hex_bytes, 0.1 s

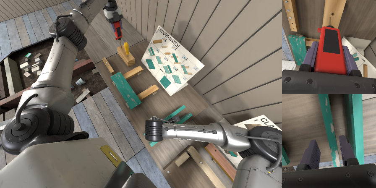R 98 561 40, 26 95 17, 53 1 -85, 42. L -163 424 662, 7 99 -10, 84 0 54, 42. Base. Head 41 68. Camera 713, 0 93 38, 100 0 0

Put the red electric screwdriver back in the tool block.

8008008008008008008E080680C7FB800800800AB9800800800800800
